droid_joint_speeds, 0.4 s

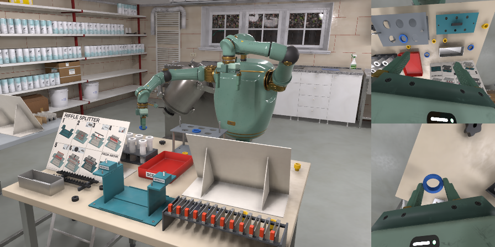R joints 90 63 -104 82 -115 86 -156, 487 -446 95, 1 -1 -100, 50 87 0, 49. L joints 132 34 -100 98 162 -119 104, 423 147 408, 0 0 -100, 0 100 0, 110. Torso joints 389. Base. Camera 1751 1053 663, -72 -64 -27, -67 74 1

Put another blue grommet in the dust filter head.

[0.46, 0.10, 0.00, 0.18, -0.12, 0.57, -0.18, 0.61, 0.00, 0.00, 0.00, 0.00, 0.00, 0.00, 0.00, 0.00, 0.000, 0.000, 0.000, 0.000]
